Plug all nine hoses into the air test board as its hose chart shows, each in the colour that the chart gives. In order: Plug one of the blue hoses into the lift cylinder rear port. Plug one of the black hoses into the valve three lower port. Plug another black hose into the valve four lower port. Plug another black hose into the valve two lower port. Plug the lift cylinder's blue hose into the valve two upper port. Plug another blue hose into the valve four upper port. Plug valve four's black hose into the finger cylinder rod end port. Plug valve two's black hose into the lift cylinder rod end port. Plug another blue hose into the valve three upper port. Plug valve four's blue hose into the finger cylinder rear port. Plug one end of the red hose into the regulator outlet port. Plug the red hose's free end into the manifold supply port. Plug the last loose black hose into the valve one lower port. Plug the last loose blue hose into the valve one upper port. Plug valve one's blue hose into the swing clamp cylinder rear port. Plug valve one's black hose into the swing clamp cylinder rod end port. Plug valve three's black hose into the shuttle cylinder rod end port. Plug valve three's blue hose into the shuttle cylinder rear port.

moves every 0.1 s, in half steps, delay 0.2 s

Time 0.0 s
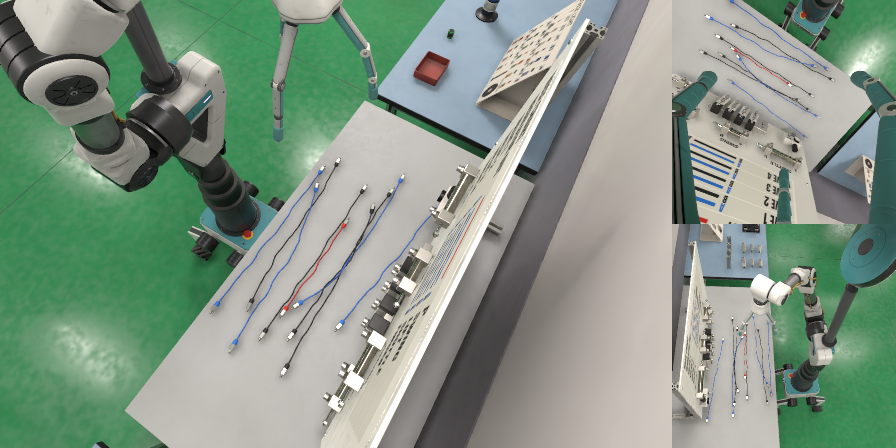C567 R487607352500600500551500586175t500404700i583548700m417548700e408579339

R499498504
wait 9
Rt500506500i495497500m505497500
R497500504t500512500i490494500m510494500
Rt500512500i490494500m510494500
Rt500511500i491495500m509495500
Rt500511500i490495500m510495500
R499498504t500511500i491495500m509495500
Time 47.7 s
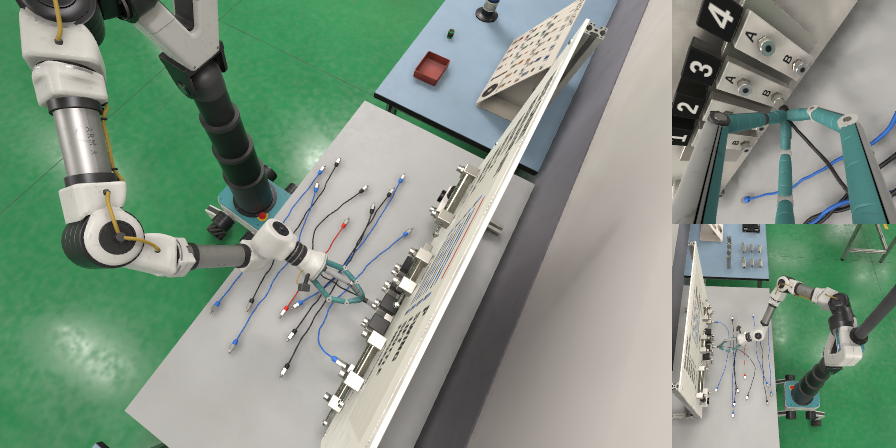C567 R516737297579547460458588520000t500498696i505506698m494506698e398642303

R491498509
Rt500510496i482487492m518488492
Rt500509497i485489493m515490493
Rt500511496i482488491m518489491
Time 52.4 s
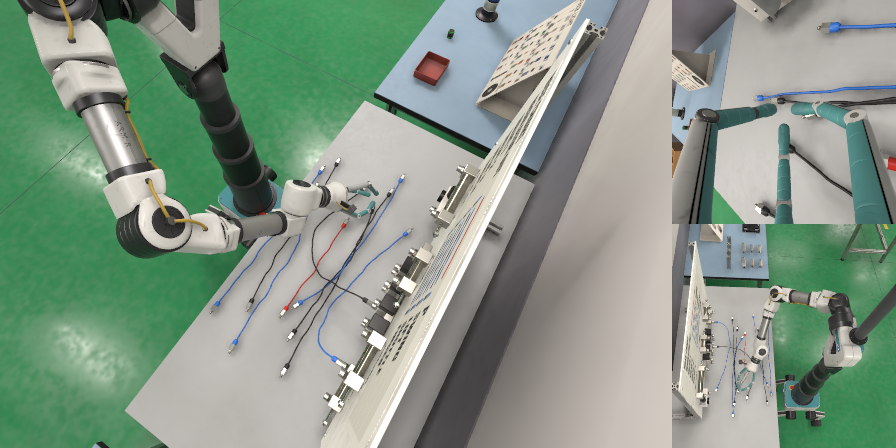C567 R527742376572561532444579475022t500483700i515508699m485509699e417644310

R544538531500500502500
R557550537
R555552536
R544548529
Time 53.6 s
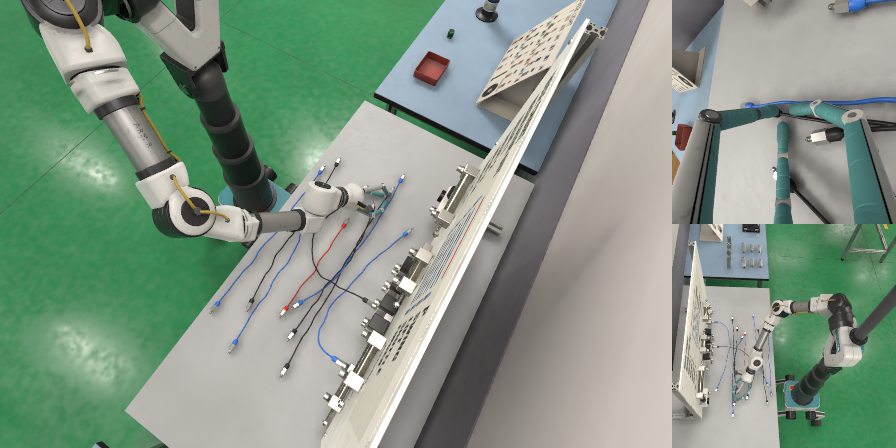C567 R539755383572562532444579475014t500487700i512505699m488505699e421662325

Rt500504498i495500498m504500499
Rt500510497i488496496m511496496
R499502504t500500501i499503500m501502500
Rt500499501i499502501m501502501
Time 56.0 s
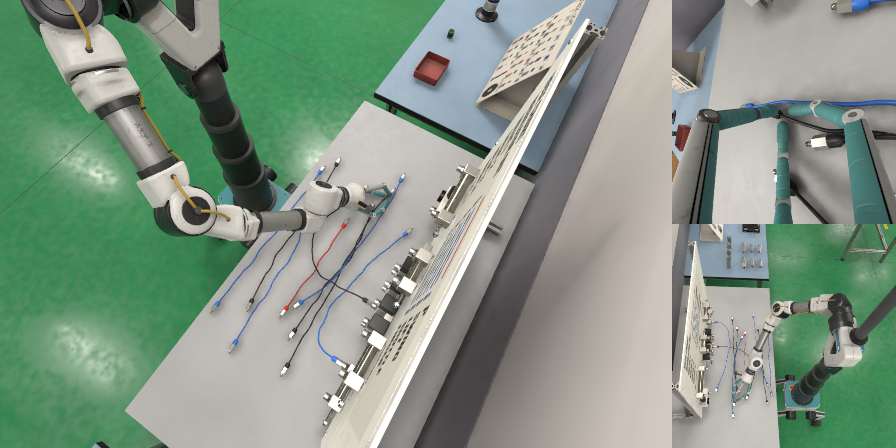C567 R540755383572561532444579475016t500485699i513505698m487505698e421663326

R481474493500498502500
R472462486500494502500i503507502m497507502
R463450478500490500500i501503500m499503500
R456446471500486500500i497495499m503495499
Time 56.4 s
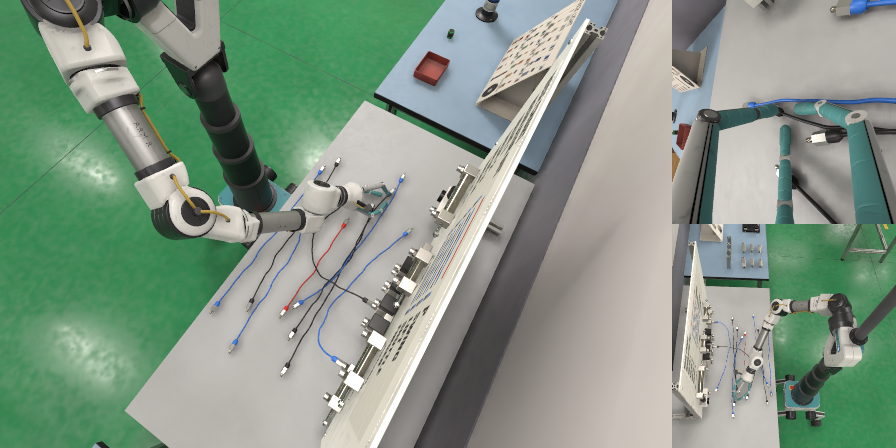C567 R538753382572562533444579475027t500485699i518513701m483513701e421660323

R452446471500484500500i496494498m504494498
R459452474500484500500i496494499m504494499
R468464481500486500500
R481478491
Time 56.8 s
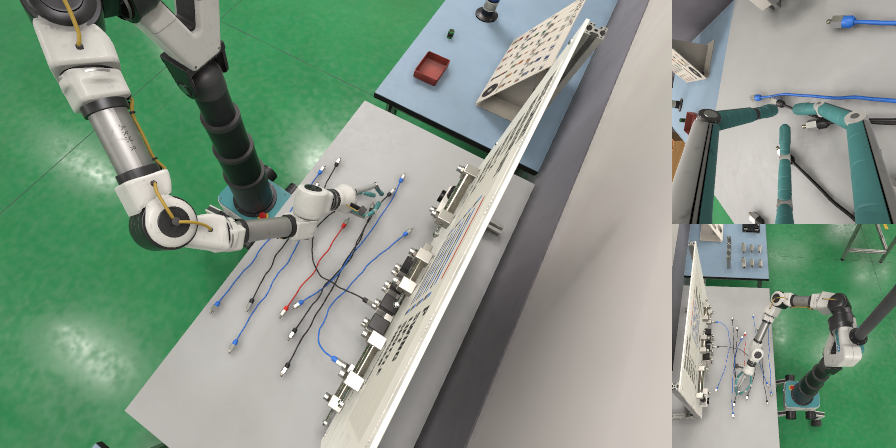C567 R531745378569562538446579470021t500485699i515510700m485510700e415654316

R490488499
hold
hold
hold
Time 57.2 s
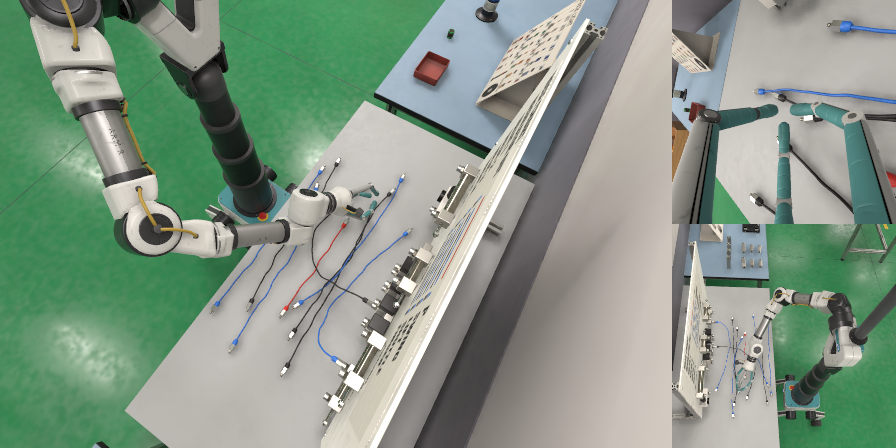C567 R527742376567562541447579468018t500485699i513508700m487508700e409653313

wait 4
R510506514
R523520522
R542536534500502500500
R553548542
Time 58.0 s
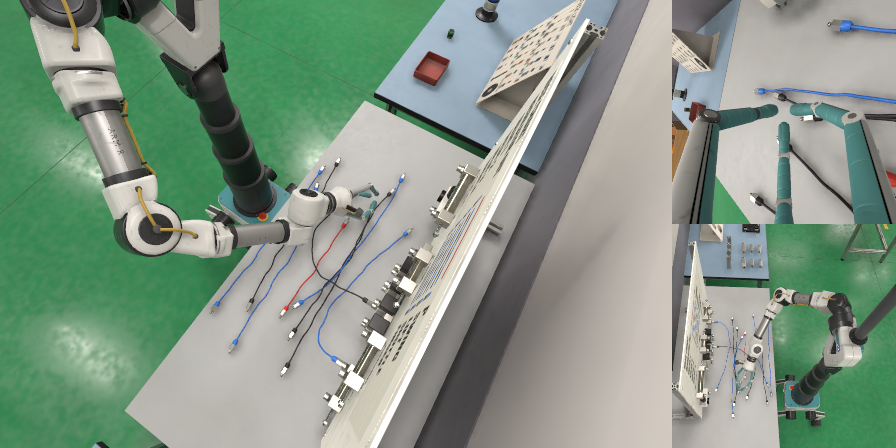C567 R528742376567562541447579468018t500485699i513508700m487508700e409654313

R551552542
R542548534498502500500
R527538520
R514526512
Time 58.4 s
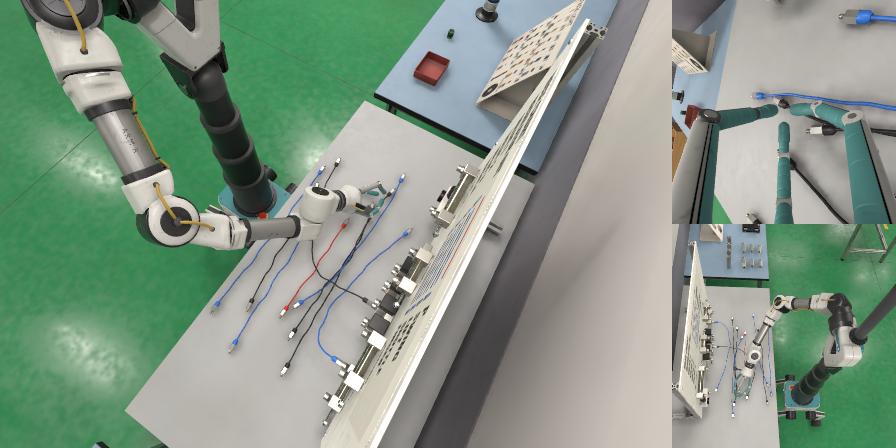C567 R535749382567562541447579468018t500485699i513508700m487508700e414662322

R505516507
Rt500503500i497498500m503498500
R499504504t500505500i495497500m505497500
R500504502t500505500i495498500
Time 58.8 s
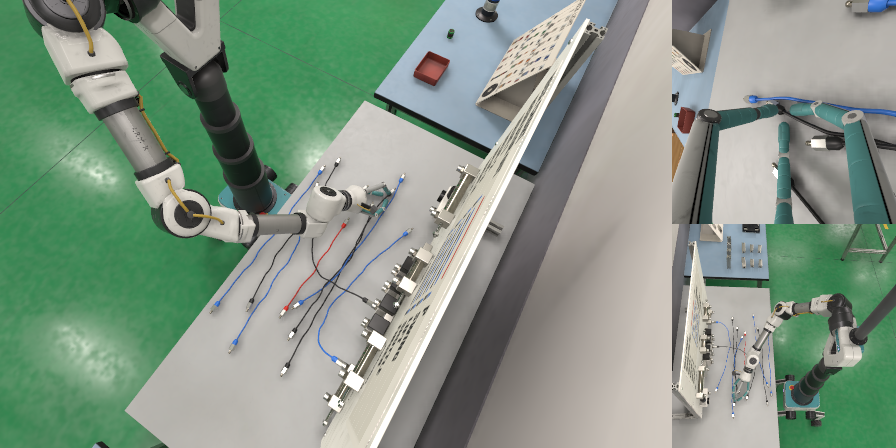C567 R539755384568562540447579468018t500485699i513507700m487507700e416667328

R500504502t500503499i495498498m505498498
Rt500509497i488495496m511494496
R500502502t500501500i499501500m501502500
Ri501502501
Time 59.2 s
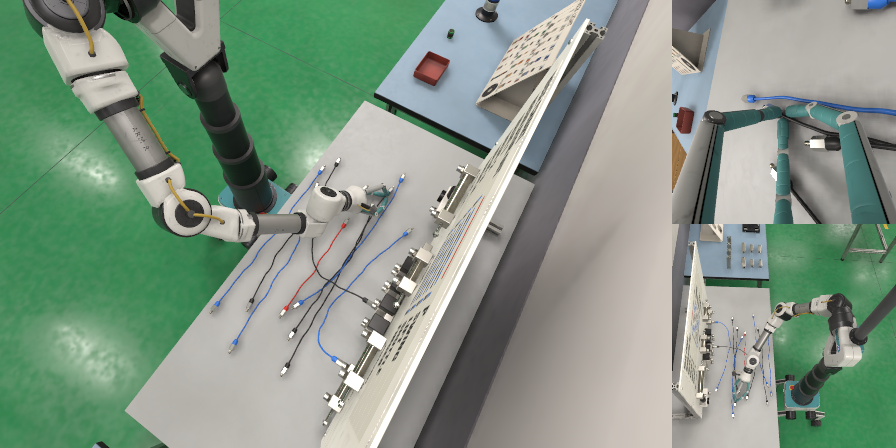C567 R539756384568562540447579468006t500490699i509503699m492503699e416668329

hold
Rt500499500i498500500m503501500
R499502504500500500500i496499500m505499500
hold
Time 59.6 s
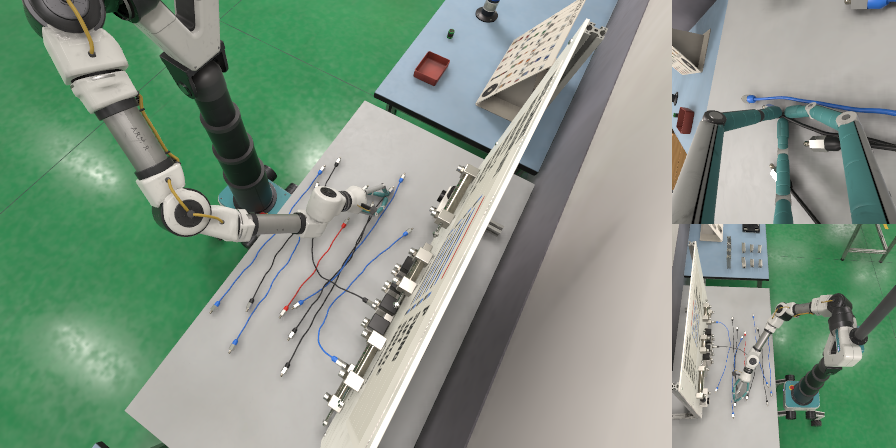C567 R539756384568562540447579468006t500490700i508503699m492503699e416668329

Ri495499500m506499500
Ri494499500m506499500
Rm507499499
Ri496501499m508498499
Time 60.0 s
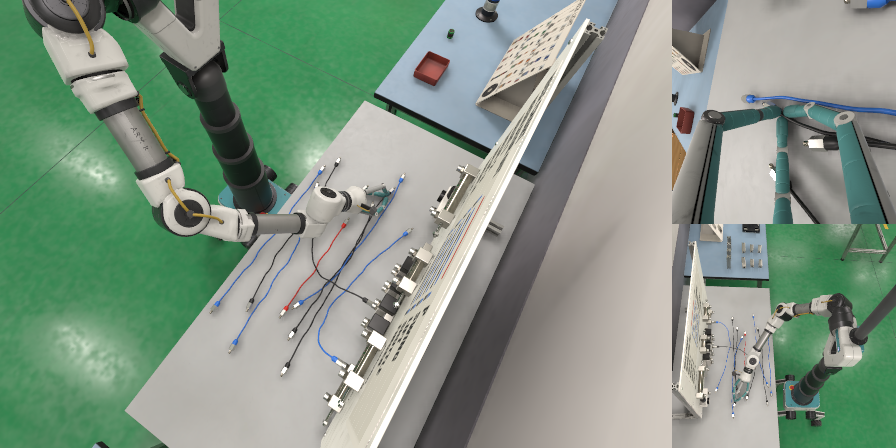C567 R539756384568561540447579469005t500489699i507502700m493501700e416669330

Rt500505498i491498496m510498496
Rt500509497i485495494m515495493
Rt500509497i483494493m516494493
Rt500509497i482494493m517494493
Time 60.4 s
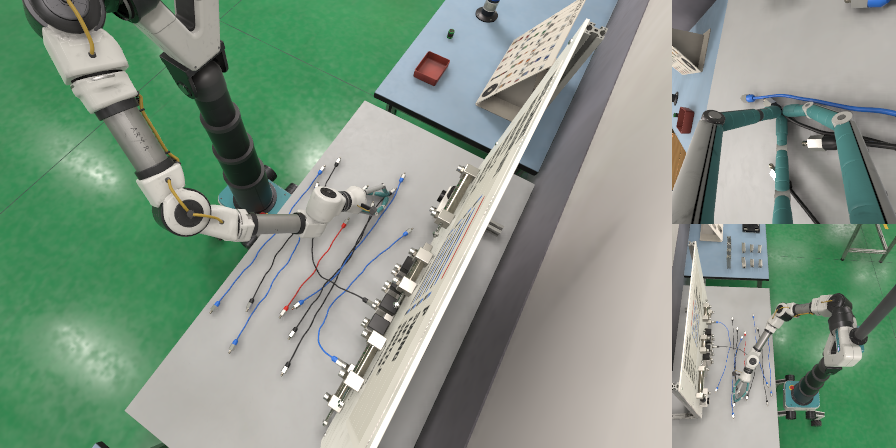C567 R539756384568561540447579469003t500490699i508500700m494500701e416669330

Rt500509497i481493492m518493492
Rt500510496i480492491m520492491
Rt500511496i479492491m521491490
R500494502t500512496i478491490m522490490
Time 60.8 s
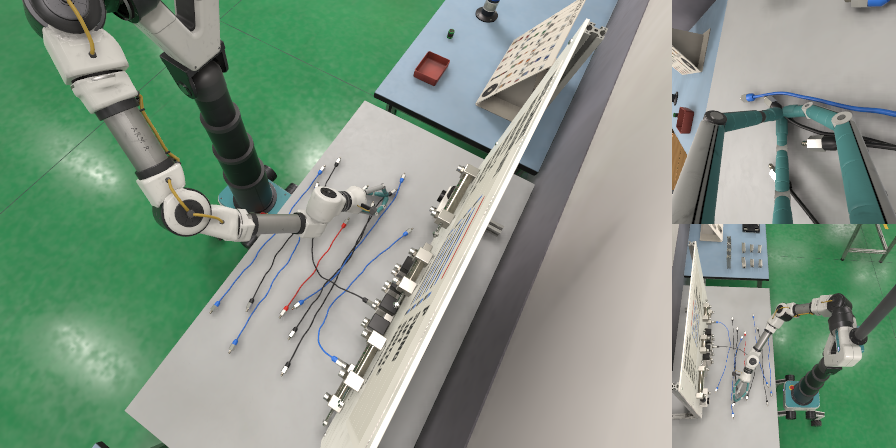C567 R539756384568562540447579469000t500493698i506500700m495500700e416669330

R500488502t500512495i477490489m523490489
R500480502t500513495i475489488m525489488
R500472502t500514494i474488487m526488487
R500468502t500515494i473487487m527487486
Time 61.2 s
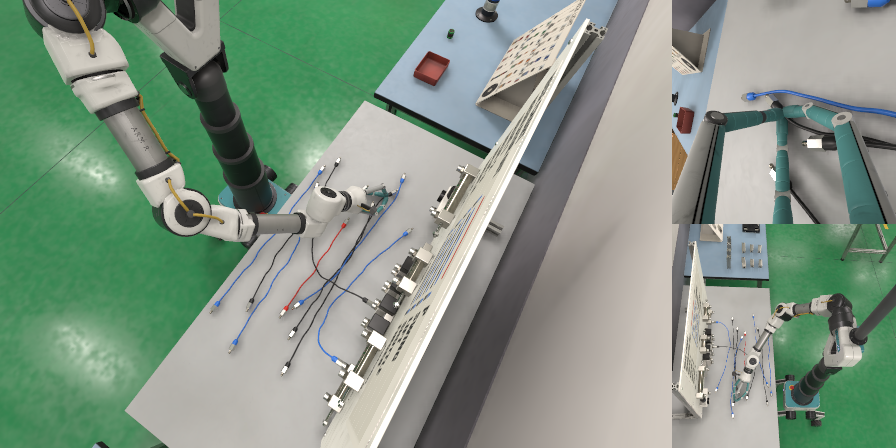C567 R539756384568562540447579469000t500494698i506500700m495500700e416669329

R499470504
R499476504
hold
hold
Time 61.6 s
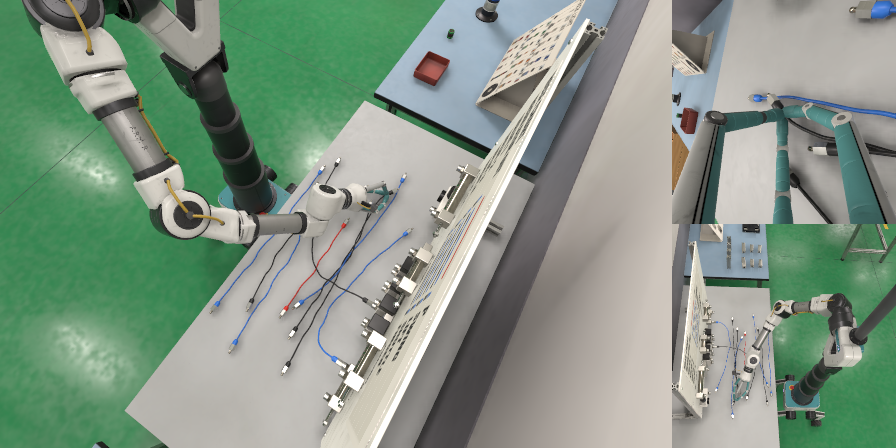C567 R539752384568561540447579469000t500495697i506500700m495500700e417664325

R500496502
R500496502
hold
hold
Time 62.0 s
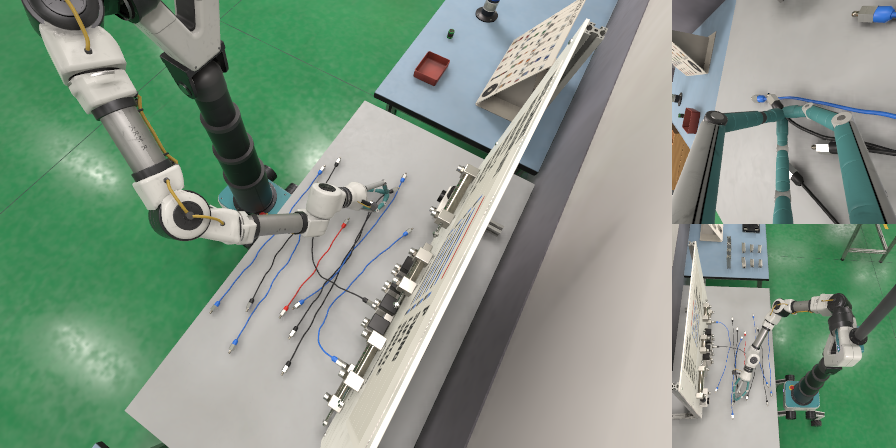C567 R539750384568562540447579469000t500495697i506500700m495500700e418662324

R500492502
R498486502500502500500
R487478490500506498500
R475470476501512496500
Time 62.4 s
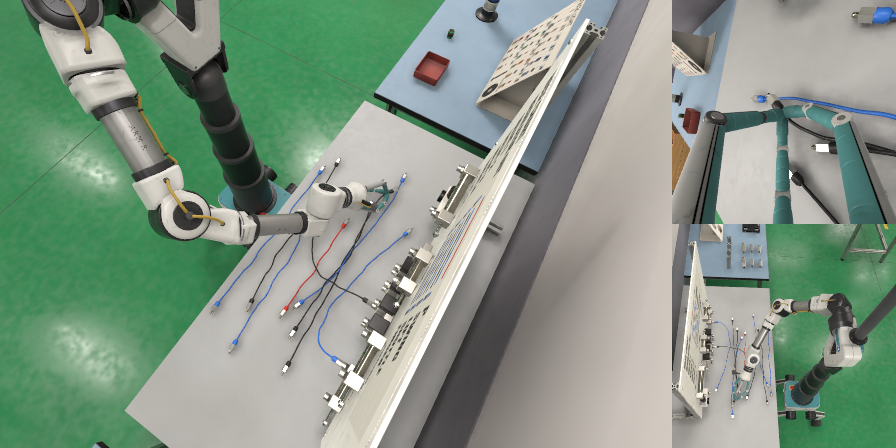C567 R539750384568562540447579469000t500495697i506500700m495500700e418662324

R458462454503520492500
R445456430504528488500
R438452412506532489500
R438448400504534488500
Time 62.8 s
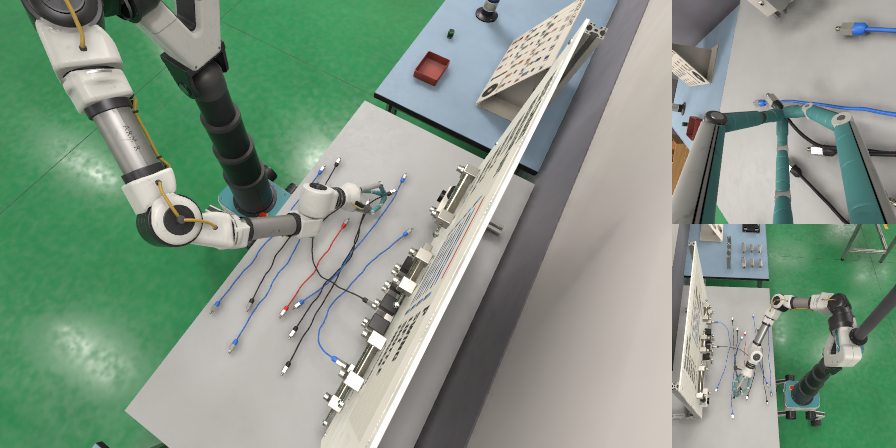C567 R535745378572559535447580473000t500495697i506500700m495500700e416657318

R440446394504534488500
R445442391502534488500
R449442388501534490500
R451442388501534492500
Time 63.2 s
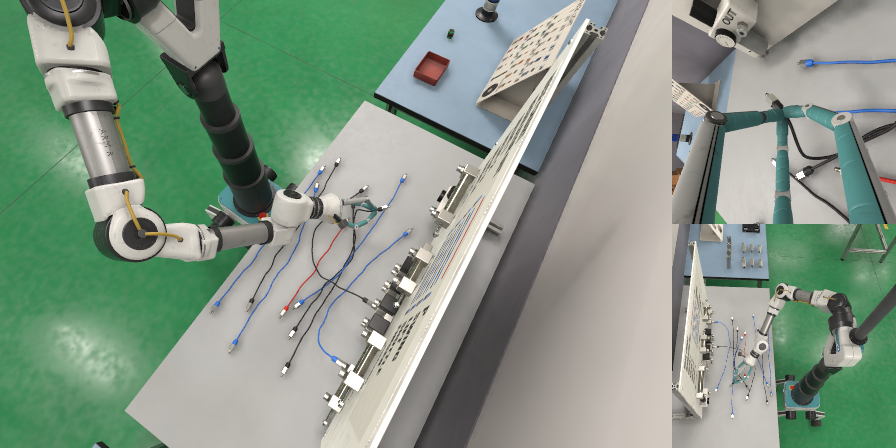C567 R526737360581554522448584485000t500495697i506500700m495500700e403650309

R456444387501534494500
R458446385501534496500
R460450383500534498500e441454477
R461454381500536498500e446456480
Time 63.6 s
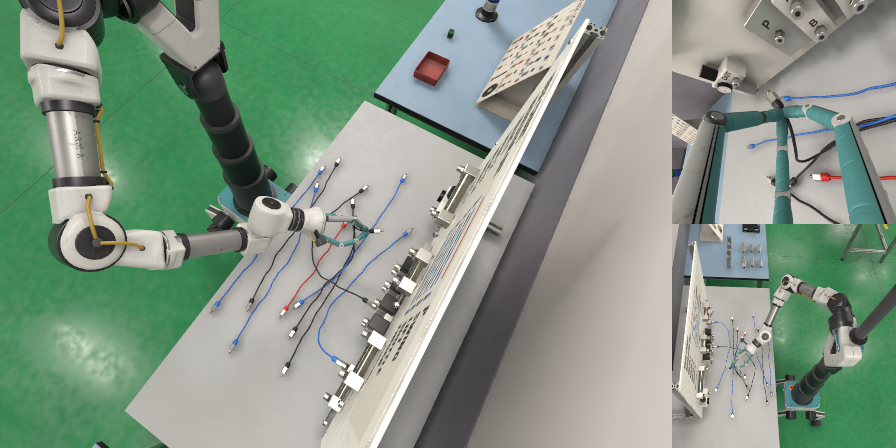C567 R518728340586550506450586496000t500495697i506500700m495500700e389644303

R461464379500538500500
R461474377500540502500
R461490379501542506500
R462510385501544508500
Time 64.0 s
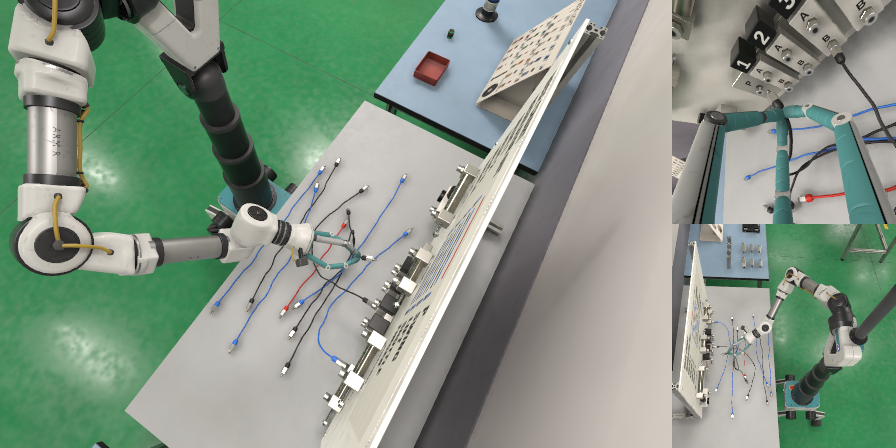C567 R511721319586550489450587507000t500495697i506500700m495500700e380637300

R464536398503544510500
R470558417503542510500
R476572440503534508500e525526510
R483576461503526507500
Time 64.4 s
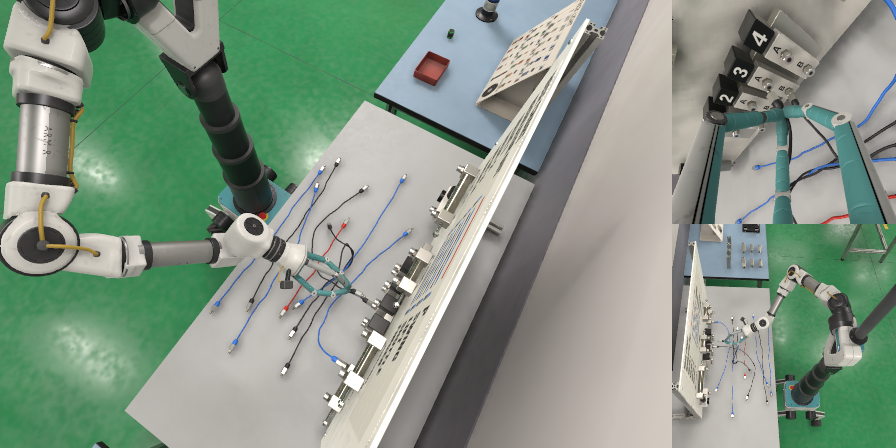C567 R504724299578554470450584520000t500495697i506500700m495500700e376634299

R489562478501516504500
R495544489
R498524498500504502500
hold
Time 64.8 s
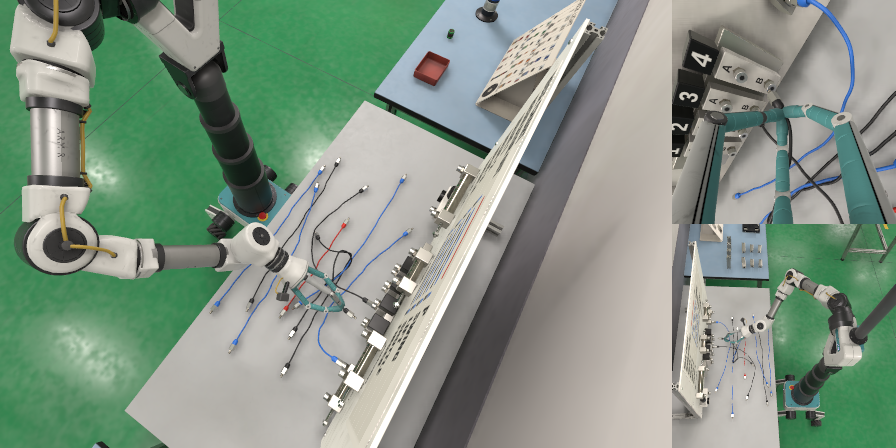C567 R501736291572557460450582528000t500495697i506500700m495500700e381639301

hold
hold
hold
R508496501
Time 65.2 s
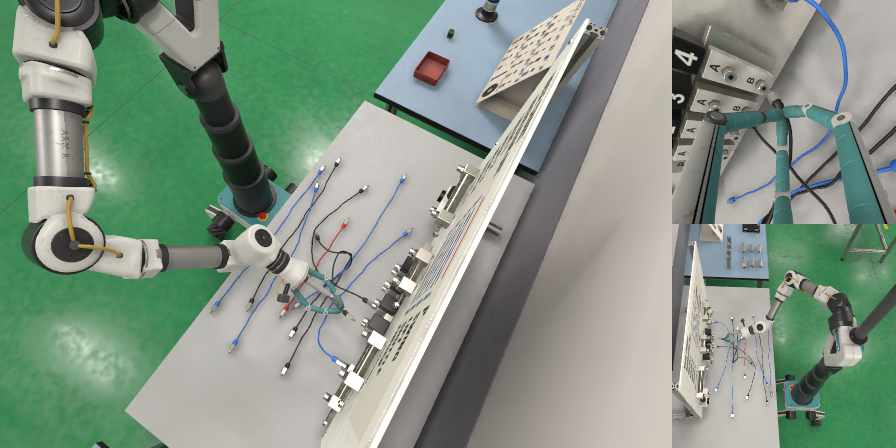C567 R501739290571558459450582529000t500495697i506500700m495500700e382641302

R516498500
R522500499
R524500499
R521498497
R517496492500496502500
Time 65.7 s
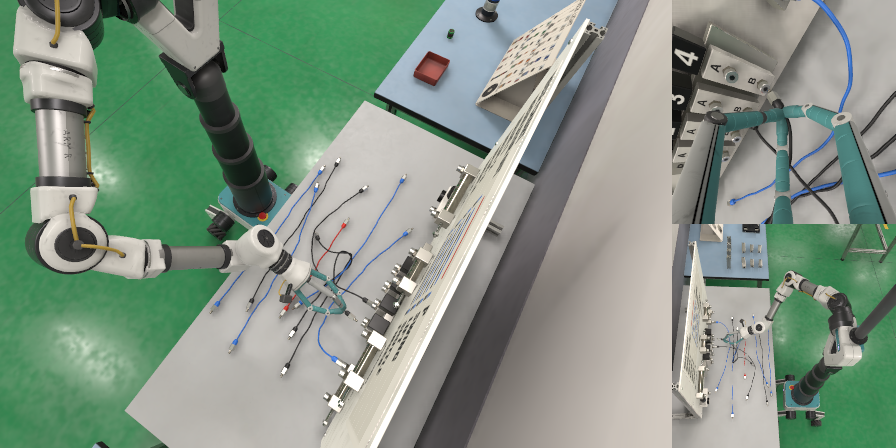C567 R503739290571558459450582529000t500495697i506500700m495500700e384641302

R512492488503490507500
R506488485505484509500
R505484482506482511500
R505484482506482511500
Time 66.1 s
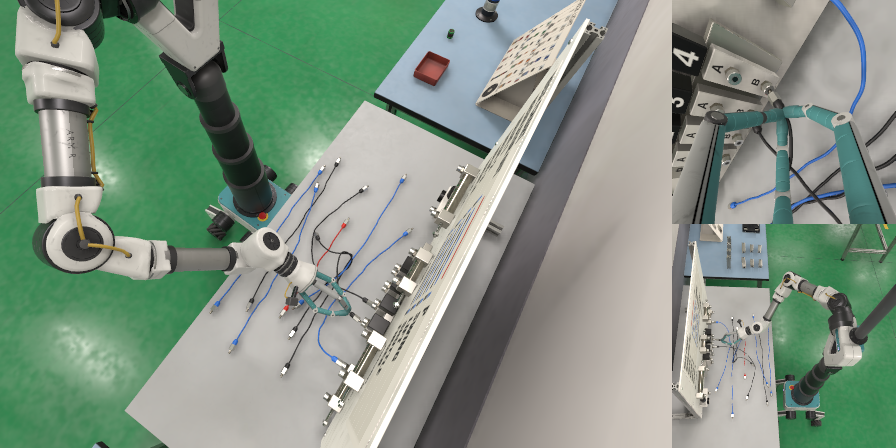C567 R506739289571559461448581528000t500495697i506501700m495501700e386641302

hold
hold
Rt500513495
R505494497500498500500
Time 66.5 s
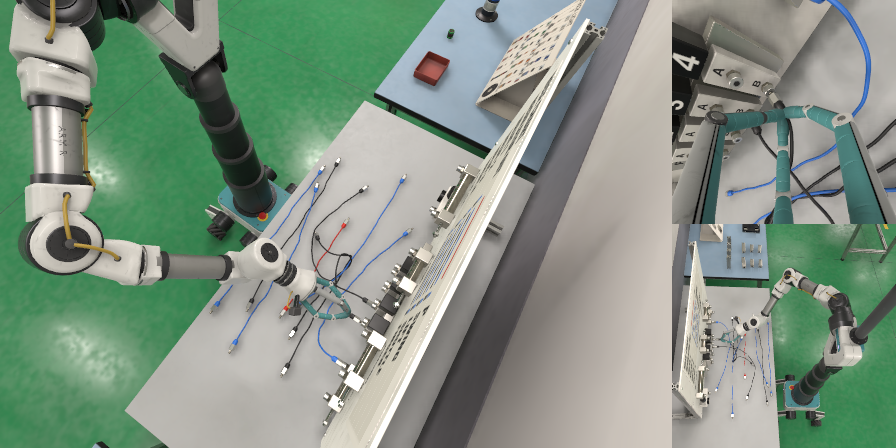C567 R506738287570564470441577526000t500496697i505501700m495501700e385636300

hold
hold
hold
R509494495
